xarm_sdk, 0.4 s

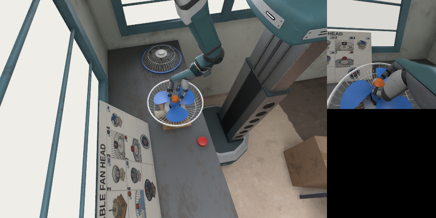R 417 102 161, 29 53 -80, 88 -48 0, 12, tips 18 28 124, 15 65 125, 7 45 63. Camera 520 509 779, -6 -50 -86, -98 17 -3
arm.set_servo_cartesian([417.1, 102.2, 160.9, -179.8, -37.3, 61.5])
arm.set_gripper_position(105)
arm.move_thumb(18.0, 27.8, 123.9)
arm.move_index(14.8, 64.9, 125.5)
arm.move_middle(6.8, 44.5, 62.9)

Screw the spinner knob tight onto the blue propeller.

arm.set_servo_cartesian([415.9, 103.3, 161.8, -180.3, -36.3, 62.8])
arm.set_gripper_position(157)
arm.move_thumb(17.9, 23.0, 124.2)
arm.move_index(14.8, 70.0, 125.8)
